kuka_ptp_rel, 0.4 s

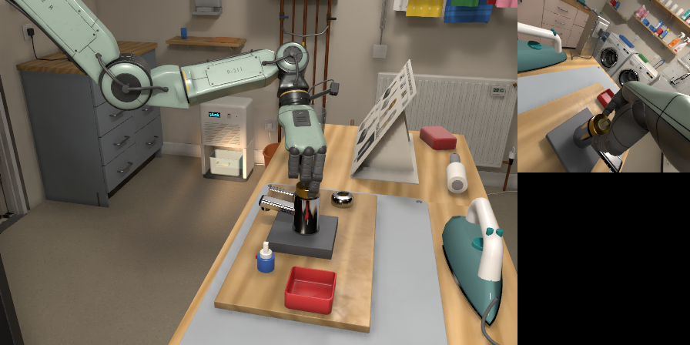R joints -8 30 70 -38 -100 86, 682 -43 149, 0 0 -100, 8 -100 0, 26, tips 20 25 148, 19 88 150, 8 53 84, -13 48 74. Torso joints 841. Base. Camera 522 -963 607, 6 91 -42, 100 -6 0

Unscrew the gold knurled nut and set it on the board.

PTP_REL {A1 3.59, A2 -9.63, A3 15.39, A4 8.63, A5 15.77, A6 -33.83}
GRIP(11.2)
SET_middle({middle_x 0.0, middle_y 0.1, middle_z -3.6})
SET_ring({ring_x 0.0, ring_y 1.0, ring_z -2.8})
